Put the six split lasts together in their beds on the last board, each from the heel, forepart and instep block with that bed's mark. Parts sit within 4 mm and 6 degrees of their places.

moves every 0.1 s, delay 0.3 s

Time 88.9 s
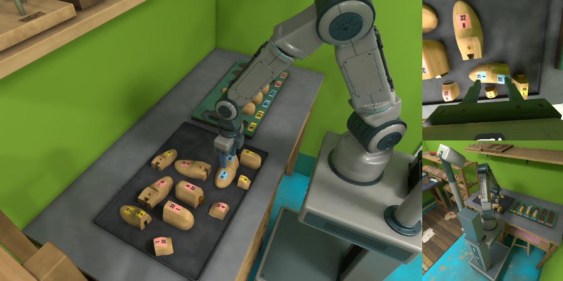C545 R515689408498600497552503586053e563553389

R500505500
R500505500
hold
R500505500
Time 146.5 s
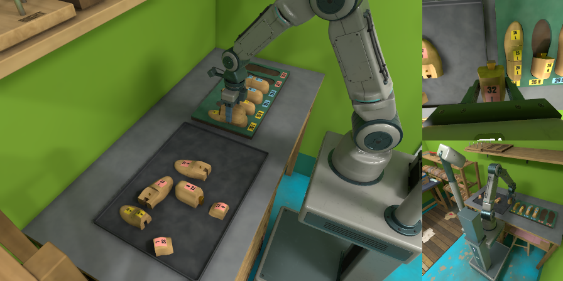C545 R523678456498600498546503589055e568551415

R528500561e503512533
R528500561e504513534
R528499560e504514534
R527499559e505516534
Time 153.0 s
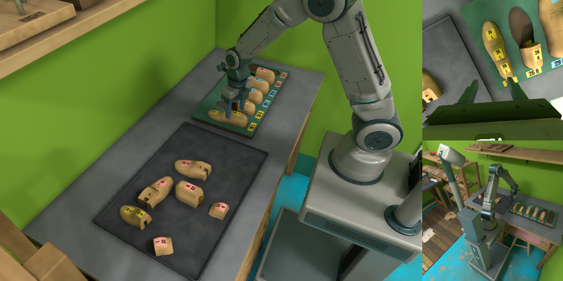C545 R522681457497600499574503567065e565553415

R472503442499508500500
R471504441500508500500
R471505440500507500500e489510466
R471504439499507501500e490510465
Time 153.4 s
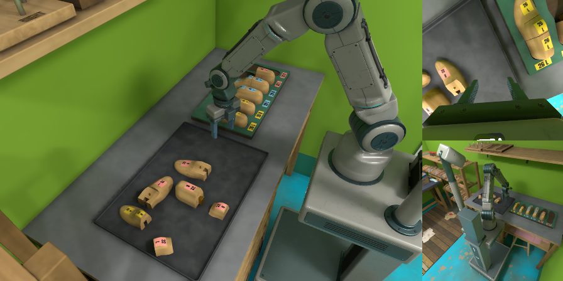C545 R510682432497600499581503559065e562553402

R473503438499507501500e492511466
R474503439500507500500e492512468
R474505440500507500500e491515469
R474504440500508500500e491516468
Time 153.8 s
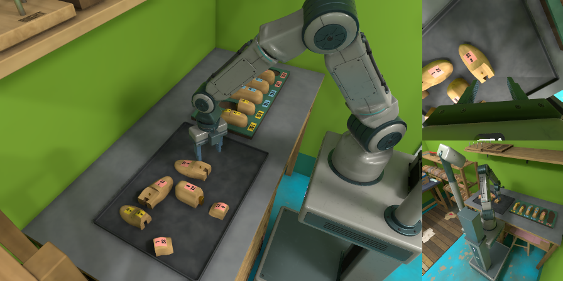C545 R498684407497600499587503550065e557557388

R473503439499508500500e491518468
R473503438499507501500
R473505439500507501500
R473505441500507500500
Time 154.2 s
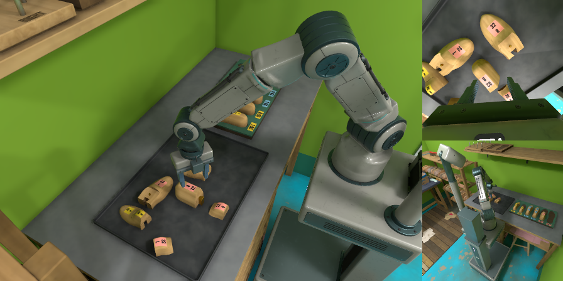C545 R487686381497600500592502540065e554563374

R474506443499507500500
R477510451499506501500
R482515461500505501500
R489516477
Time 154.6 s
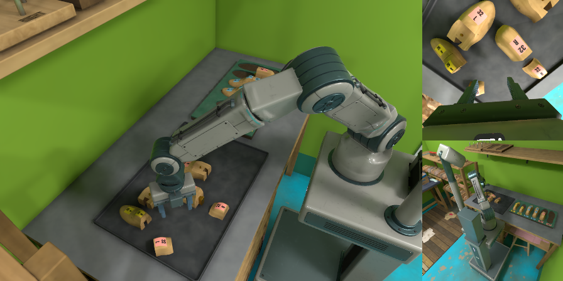C545 R475687356497600500595502530065e549573361

R494514489
R498510497
R499507499
hold
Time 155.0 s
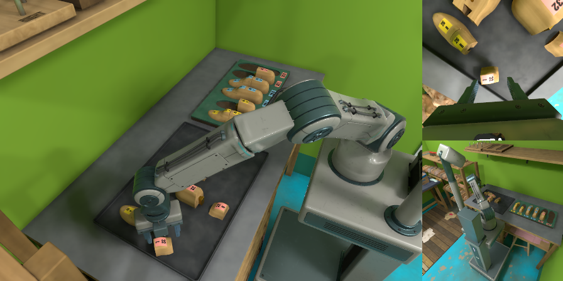C545 R468693342497600501597503524065e545584353

hold
hold
R501500501500501500500
hold
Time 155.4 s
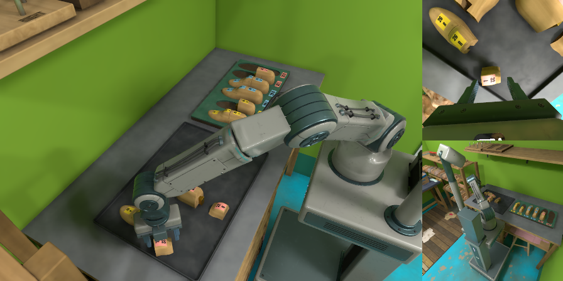C545 R468696341497600500597503524065e544586352

hold
R499506500499500500494
R498513500499501500500
R498516500
R499513499
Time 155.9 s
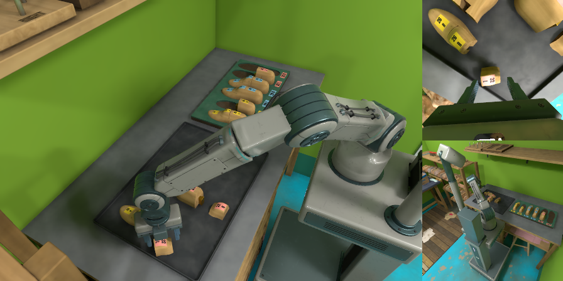C545 R468696341497600500597503524065e544586352

R500509499
R499505500
hold
hold
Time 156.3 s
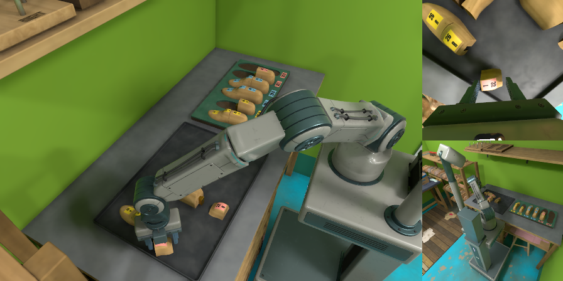C545 R467701341497600500597503523059e542590352

hold
R500500500500500500486
hold
hold
hold
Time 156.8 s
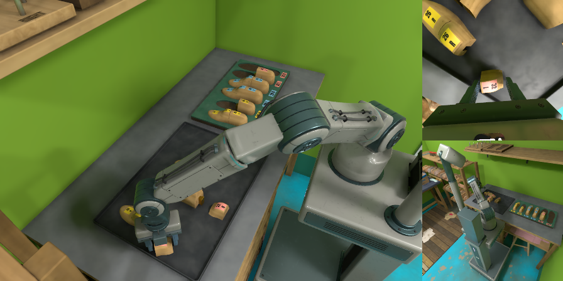C545 R467703341497600500597503523059e541590352

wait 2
R500491501
R500482502500499500500
R497469508500495500500
R495463516500491500500
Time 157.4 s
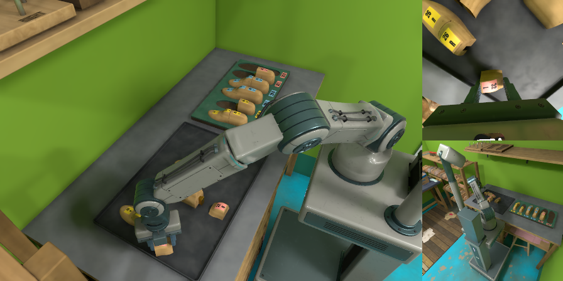C545 R467703341497600500597503523047e541590352

R490465527500485500500
R486475535500479500500
R483487540500475500500
R482496541500474500500
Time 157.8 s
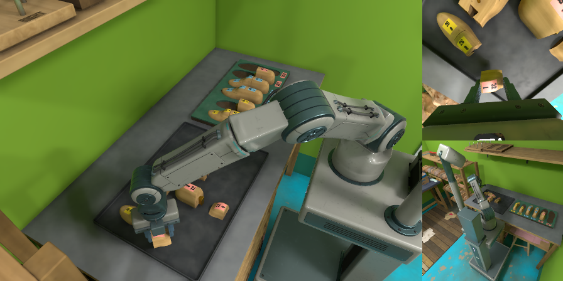C545 R466692344497600499596503529047e543584355

R483500541500474500500
R485503538500476500500
R487504533500480500500
R490504527500484500500e491508514
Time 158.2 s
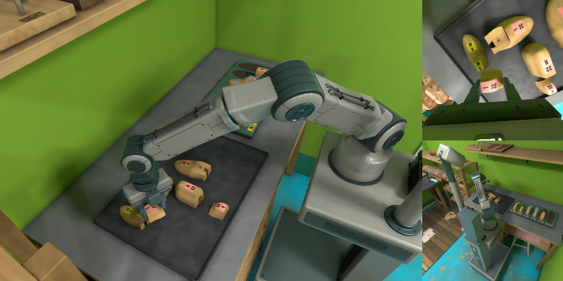C545 R460685360497600498581504559047e539582367

R492505519500488500500
R495506513500491500500
R497506508500494500500
R498505506500497500500
